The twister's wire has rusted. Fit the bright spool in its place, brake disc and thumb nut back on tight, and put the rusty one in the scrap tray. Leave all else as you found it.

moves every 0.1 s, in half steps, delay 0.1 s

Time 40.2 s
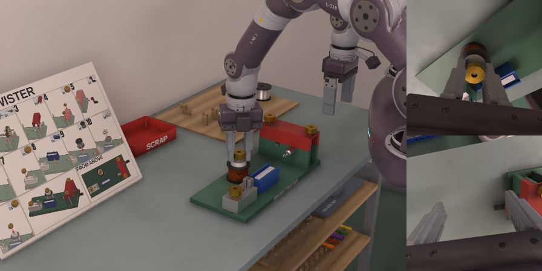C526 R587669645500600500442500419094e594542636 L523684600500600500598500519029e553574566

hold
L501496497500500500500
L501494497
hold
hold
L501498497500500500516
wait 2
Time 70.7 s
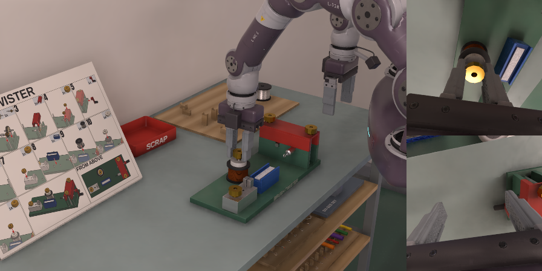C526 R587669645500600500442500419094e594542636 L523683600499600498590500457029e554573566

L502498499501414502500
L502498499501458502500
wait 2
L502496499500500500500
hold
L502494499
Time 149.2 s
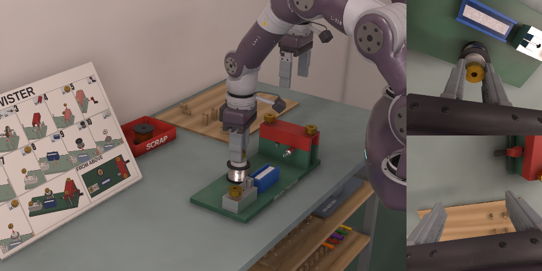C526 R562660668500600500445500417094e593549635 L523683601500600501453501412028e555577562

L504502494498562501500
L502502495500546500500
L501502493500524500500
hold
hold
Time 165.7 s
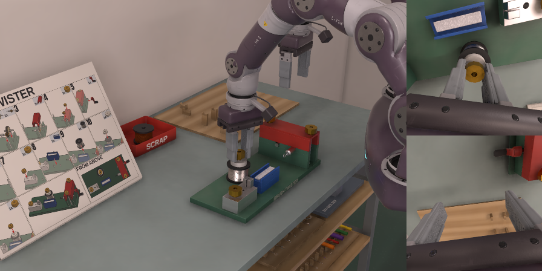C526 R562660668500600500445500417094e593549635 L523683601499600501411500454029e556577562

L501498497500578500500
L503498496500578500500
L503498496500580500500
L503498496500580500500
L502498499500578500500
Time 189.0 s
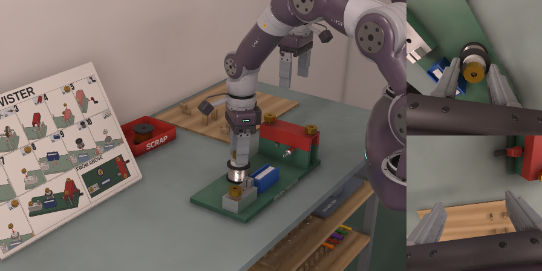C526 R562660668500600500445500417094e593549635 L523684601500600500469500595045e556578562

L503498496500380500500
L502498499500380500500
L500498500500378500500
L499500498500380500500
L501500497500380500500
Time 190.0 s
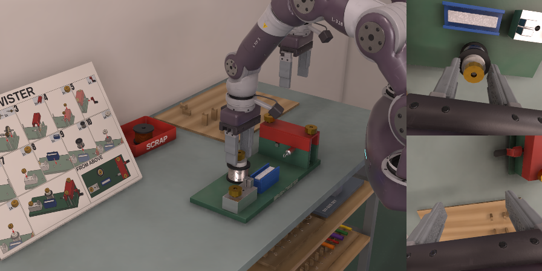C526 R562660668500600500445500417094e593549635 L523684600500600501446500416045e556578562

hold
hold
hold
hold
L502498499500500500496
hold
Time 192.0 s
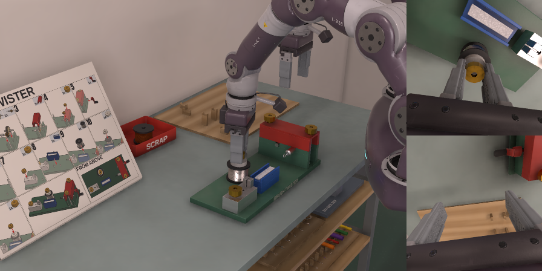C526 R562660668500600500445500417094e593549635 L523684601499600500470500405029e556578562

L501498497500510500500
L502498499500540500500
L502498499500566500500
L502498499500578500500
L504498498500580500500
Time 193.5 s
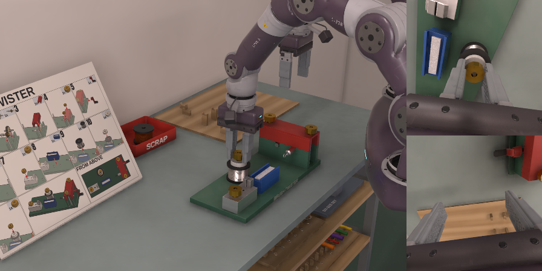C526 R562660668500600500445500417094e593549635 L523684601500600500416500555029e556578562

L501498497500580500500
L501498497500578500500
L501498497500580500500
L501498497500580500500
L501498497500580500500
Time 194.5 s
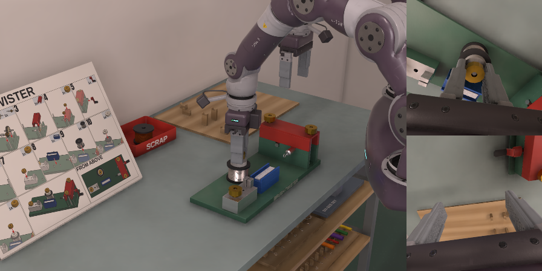C526 R562660668500600500445500417094e593549635 L523684600501600500530500595029e556578562

L501498497500500500516
hold
hold
hold
hold
L502498499500486500500
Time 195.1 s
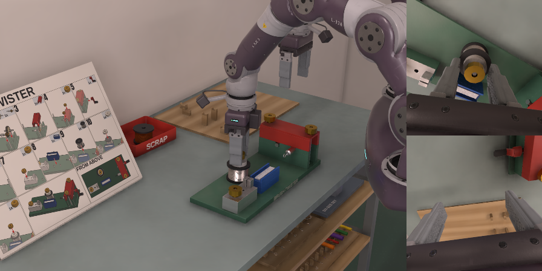C526 R562660668500600500445500417094e593549635 L523684600501600500530500595045e556578562

L502498499500440500500
L501498497500400500500
L501498497500384500500
L502498499500380500500
L502498499500378500500
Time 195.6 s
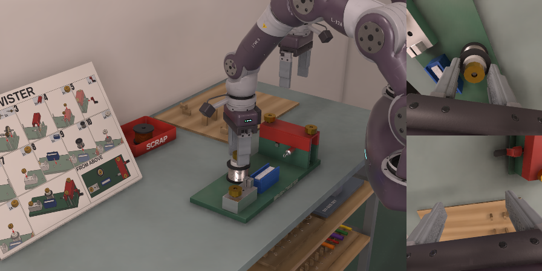C526 R562660668500600500445500417094e593549635 L523684601501600500458500591045e555578562

L501498497500380500500
L501498497500382500500
L501500497500382500500
L501500497500378500500
L501498497500380500500
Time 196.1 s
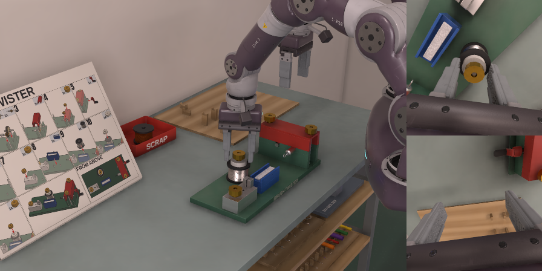C526 R562660668500600500445500417094e593549635 L523684600500600501400500502045e556578562

L502498499500380500500
L502498499502380499500
L502498499502380499500
L501498497500396500500
L501498497500442500500
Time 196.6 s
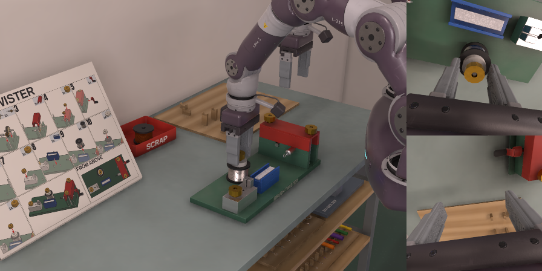C526 R562660668500600500445500417094e593549635 L523684601500600501454500411045e556578562

L501498497500482500500
hold
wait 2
L502498499501500502496
hold
L501498497500500500496
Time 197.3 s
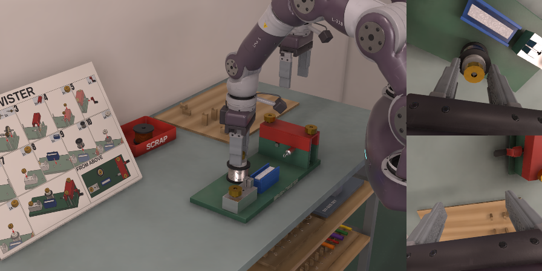C526 R562660668500600500445500417094e593549635 L523684601499600501470500405041e556578562

hold
L501498497500500500496
hold
L502498499500500500496
hold
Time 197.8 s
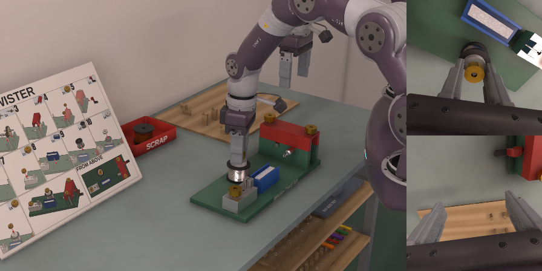C526 R562660668500600500445500417094e593549635 L523684600499600500470500405033e556578562

L501498497500500500496
hold
hold
hold
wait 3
L501498497502510499500
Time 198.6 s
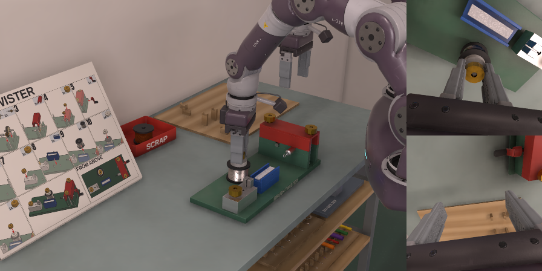C526 R562660668500600500445500417094e593549635 L523684600499600500470500405029e556578562

L502498499500540500500
L501498497500566500500
L502498499500578500500
L502498499500580500500
L502498499501580502500
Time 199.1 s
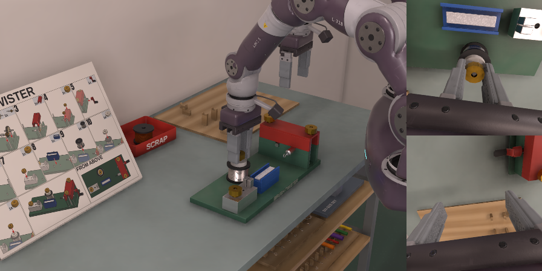C526 R562660668500600500445500417094e593549635 L523684601500600501428500430029e556578562

L502498499501580502500
L502498499500580500500
L502498499500580500500
L502498499500580500500
L501498497500496500500
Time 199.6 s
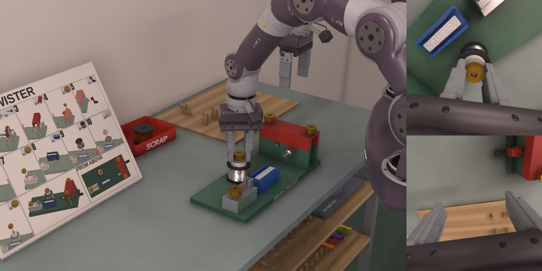C526 R562660668500600500445500417094e593549635 L523684601500600501400500498029e556578562

hold
hold
hold
hold
L501498497500500500516
hold
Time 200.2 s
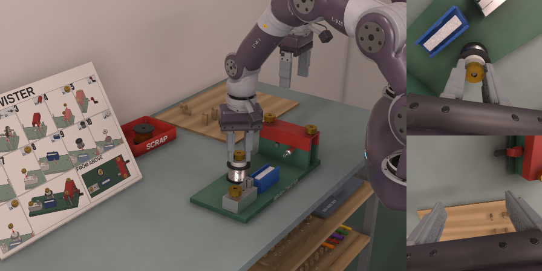C526 R562660668500600500445500417094e593549635 L523684601500600501401500489029e556578562

hold
hold
L502498499500486500500
L502498499500444500500
L501498497500406500500
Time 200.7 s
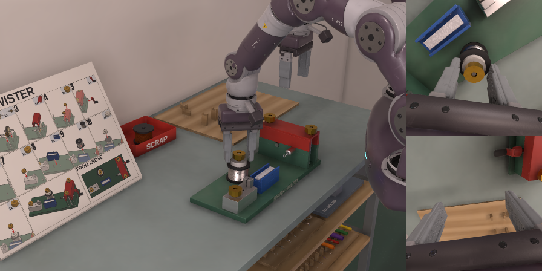C526 R562660668500600500445500417094e593549635 L523684601500600501402500480045e556578562

L501498497500390500500
L501498497500390500500
L504498498502402499500
L502498499503444501500
L501498497500482500500
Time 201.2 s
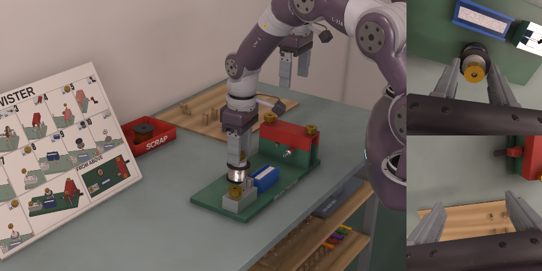C526 R562660668500600500445500417094e593549635 L523684601500600501457501410045e556578562

L501498497500498500500
hold
hold
L501498497500500500496
hold
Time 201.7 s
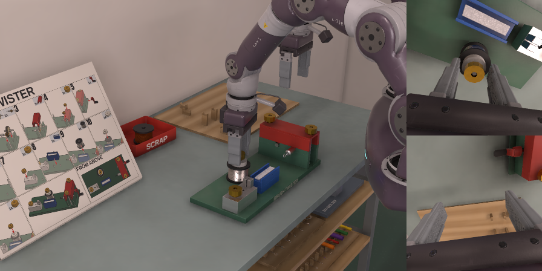C526 R562660668500600500445500417094e593549635 L523684601499600501460501408045e556578562

L502500499500500500496
hold
L501498497500502500496
hold
L501498497500500500496
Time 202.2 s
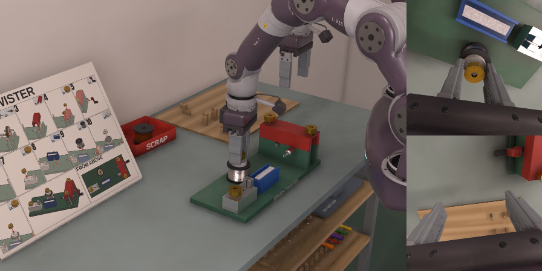C526 R562660668500600500445500417094e593549635 L523684601499600501460500409033e556578562

hold
L502498499500500500496
hold
L501498497500500500496
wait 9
L502498499501502502500
L502498499501510502500
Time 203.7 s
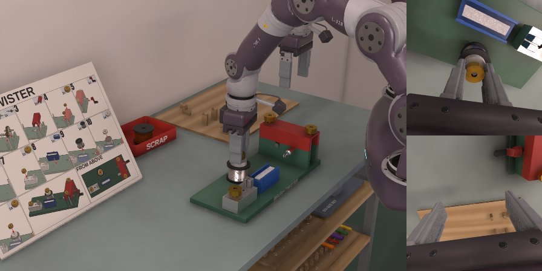C526 R562660668500600500445500417094e593549635 L523684601500600500460500408029e556578562

L502498499500520500500
L501498497500522500500
L501498497500522500500
L501498497500522500500
L501498497500522500500
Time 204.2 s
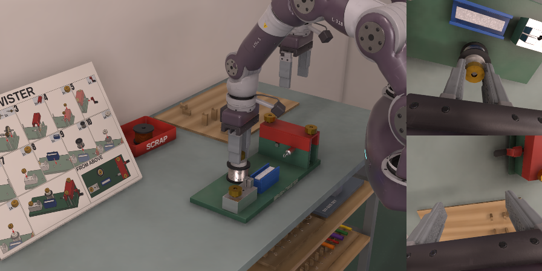C526 R562660668500600500445500417094e593549635 L523684601499600501446500416029e556578562

L501498497500522500500
L501498497500522500500
L501498497500494500500
hold
hold
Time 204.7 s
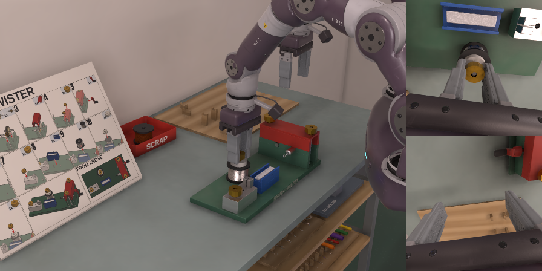C526 R562660668500600500445500417094e593549635 L523684601499600500436500423029e556578562

hold
hold
L501498497500500500516
hold
hold
hold
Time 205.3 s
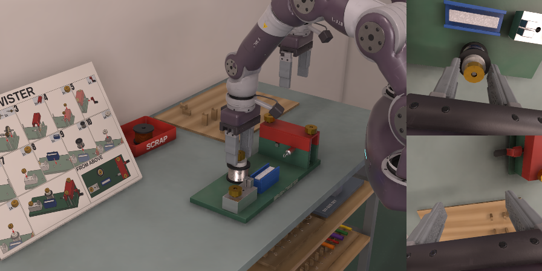C526 R562660668500600500445500417094e593549635 L523684600500600500438500421045e556578562

hold
L502498499500486500500
L502498499500444500500
L501498497500406500500
L503498496500390500500
L503498496500388500500
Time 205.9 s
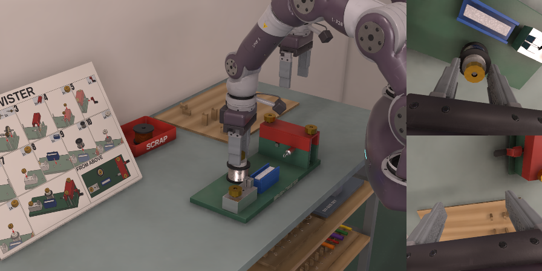C526 R562660668500600500445500417094e593549635 L523684601500600500472500404045e556578562

L502498499500404500500
L500498500501444502500
L501498497
hold
hold
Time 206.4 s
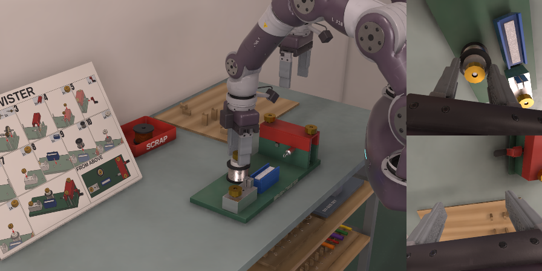C526 R562660668500600500445500417094e593549635 L523684601499600500538500407045e556578563

hold
L501500497502500499460
L501500497502500499460
L501498497500500500460
L501498497500500500490
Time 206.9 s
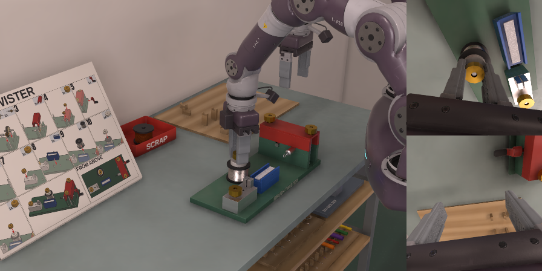C526 R562660668500600500445500417094e593549635 L523684600499600500537501407028e556578562

L502498499500500500490
L502498499500500500490
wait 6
L501498497
hold
hold
hold
L501498497500502500500
L501498497500512500500
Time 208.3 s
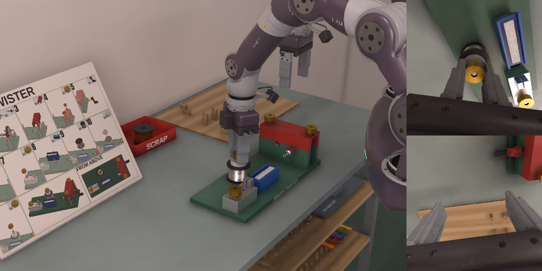C526 R562660668500600500445500417094e593549635 L523684600499600500537500407028e556578562

L501498497500520500500
L501498497500522500500
L501498497500524500500
L501498497500524500500
L501498497500524500500
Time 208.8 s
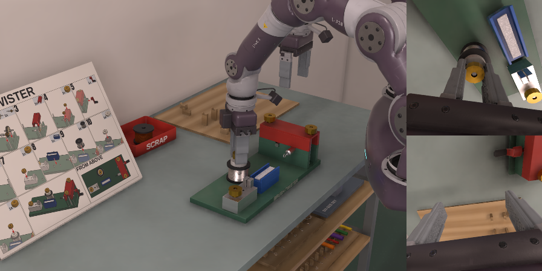C526 R562660668500600500445500417094e593549635 L523684600500600500521500402028e556578562

L501498497500500500500
L501498497500490500500
hold
hold
hold
L501498497500500500516
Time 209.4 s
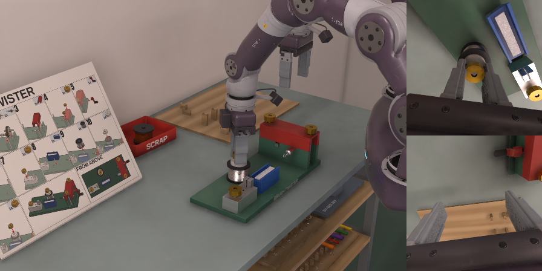C526 R562660668500600500445500417094e593549635 L523684600500600500519500402028e556578562

hold
hold
hold
L502498499500486500500
L502498499500444500500
L504498498500406500500
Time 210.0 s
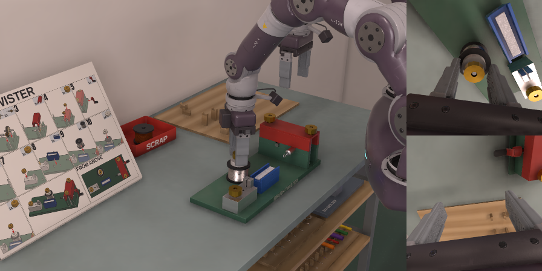C526 R562660668500600500445500417094e593549635 L523684600500600500523500403044e556578562

L504498498500390500500
L501498497500390500500
L501498497501402502500
L501498497501444502500
L502498499500482500500
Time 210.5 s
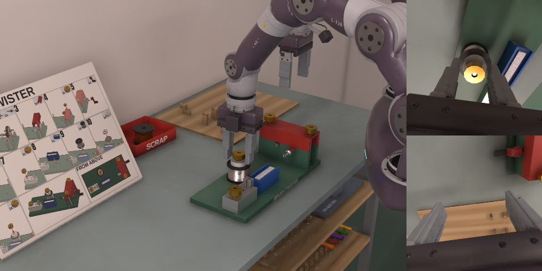C526 R562660668500600500445500417094e593549635 L523684600500600500592500460044e556578563

hold
hold
L501498497
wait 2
L501498497502500499460
L501498497502500499460
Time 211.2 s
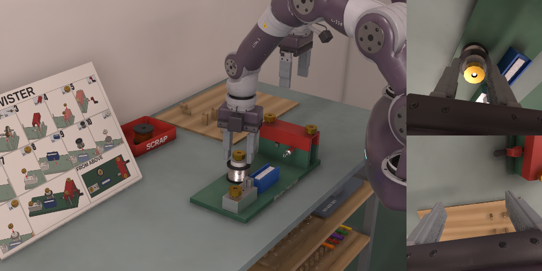C526 R562660668500600500445500417094e593549635 L523684601500600499594500467044e556578563

L501498497501500502464
hold
hold
L501498497500500500500
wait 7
L501498497500502500500
L501498497500510500500
L502498499500520500500
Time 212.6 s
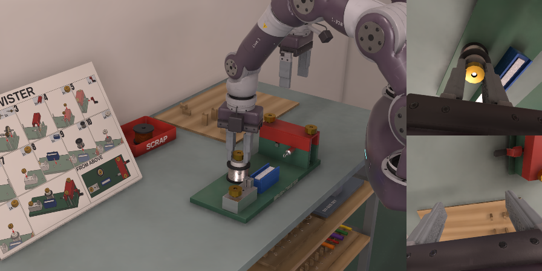C526 R562660668500600500445500417094e593549635 L523684600500600500594500467028e556578562

L501498497500496500500
hold
hold
hold
hold
L501498497500498500516
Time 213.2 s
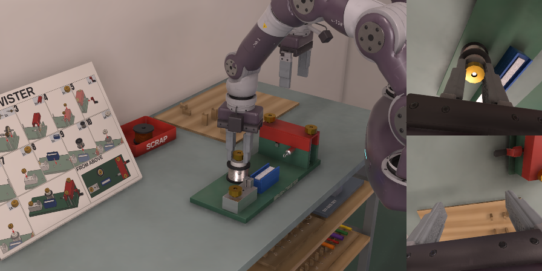C526 R562660668500600500445500417094e593549635 L523684600500600500594500466028e556578562

hold
hold
hold
hold
L502498499500500500460
L502498499500500500460
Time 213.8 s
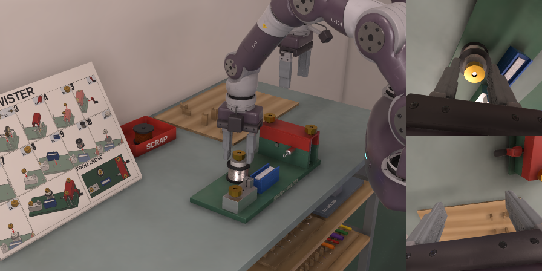C526 R562660668500600500445500417094e593549635 L523684600500600500594500467044e556578562

L502498499500500500461
hold
hold
L501498497501502502500
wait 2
L501498497500504500500
hold
L501498497500504500500
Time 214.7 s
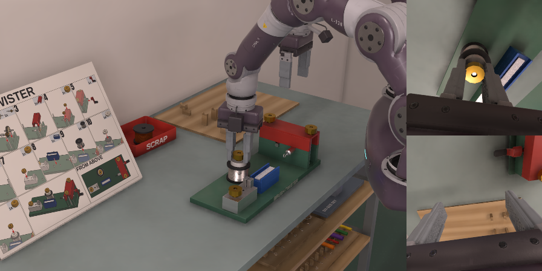C526 R562660668500600500445500417094e593549635 L523684600500600500594500467028e556578562

hold
L501498497500504500500
hold
hold
L501498497500504500500
hold
hold
L502498499500504500500
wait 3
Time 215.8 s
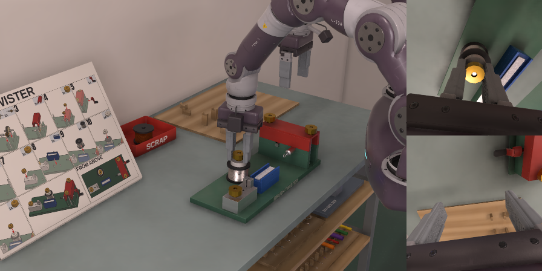C526 R562660668500600500445500417094e593549635 L523684600500600499593500464028e556578563

L501498497502504499500
hold
L501498497500504500500
L501498497500506500500
hold
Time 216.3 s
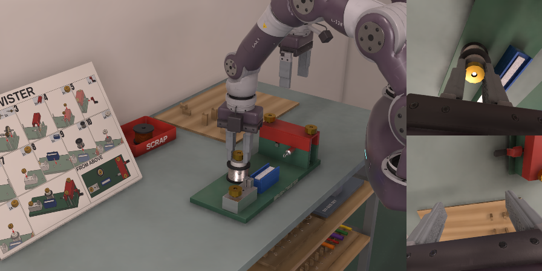C526 R562660668500600500445500417094e593549635 L523684600500600500593500463028e556578562

L501498497500506500500
hold
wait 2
L502498499501504502500
hold
L502498499500504500500
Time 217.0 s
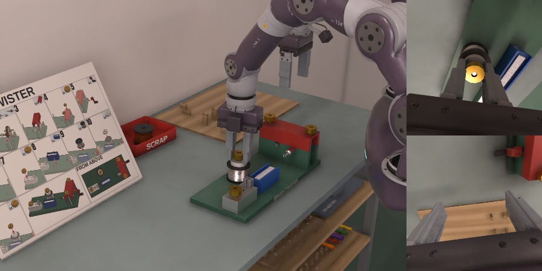C526 R562660668500600500445500417094e593549635 L523684600500600500592500461028e556578562

hold
L501498497500504500500
L501498497500506500500
hold
hold
hold
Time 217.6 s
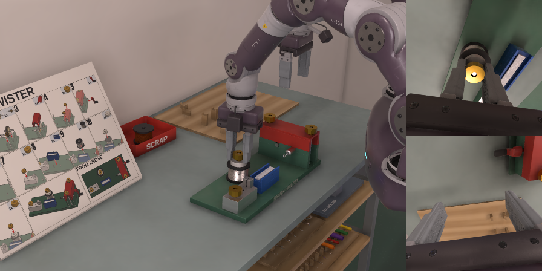C526 R562660668500600500445500417094e593549635 L523684600500600500591500460028e556578562

L501498497500504500500
hold
L501498497500504500500
hold
L501498497500504500500
L501498497500506500500
hold
L502498499500506500500
hold
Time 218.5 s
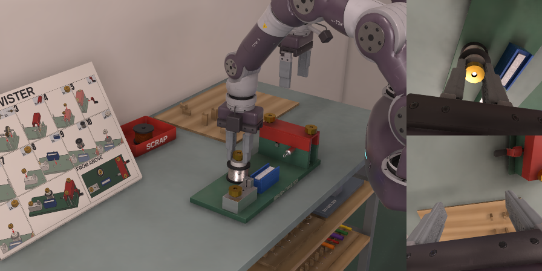C526 R562660668500600500445500417094e593549635 L523684600500600500591500458028e556578562

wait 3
L501498497500504500500
hold
hold
L501500497500506500500
hold
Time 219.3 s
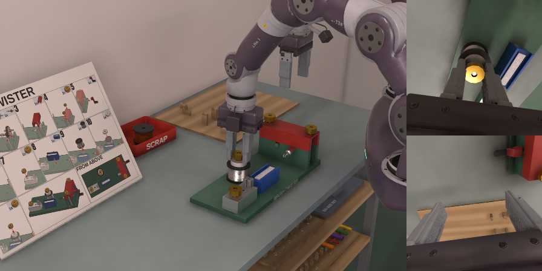C526 R562660668500600500445500417094e593549635 L523684600500600500590500457028e556578562

hold
L501500497500504500527
hold
hold
L502498499
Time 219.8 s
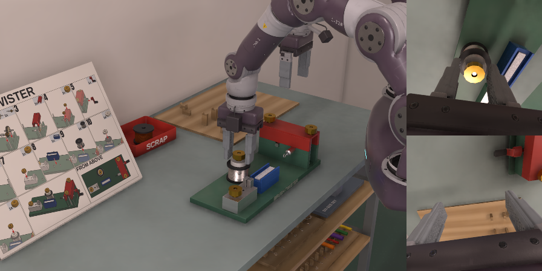C526 R562660668500600500445500417094e593549635 L523684600500600500589500455055e556578562

L502492499500502500539
L501480497
L503464496
L504446498
L503436496
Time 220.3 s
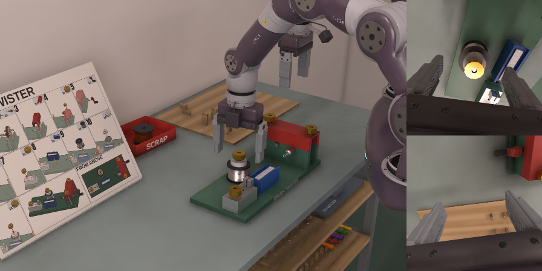C526 R562660668500600500445500417094e593549635 L523680600500600499589500454094e556576561

L501440484500504500500
L499452467500510500500
L501462451500516500500
L502468439500520500500
L502472435500522500500
